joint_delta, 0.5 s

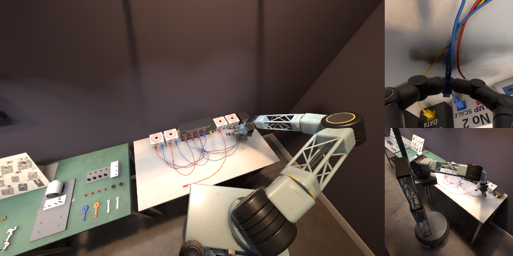R joints 51 79 48 100 -99 36 -29, 748 -167 973, 25 2 -97, 14 99 5, 9, tips 0 -19 157, 30 125 156, 0 14 159, -30 126 156. Torso joints 845. Base. Head 6 53. Camera 14 210 1988, 60 6 -80, 10 -100 0

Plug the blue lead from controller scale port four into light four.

R455531527465592498156491t500516490i500501499m500474481r500500500 B500500500
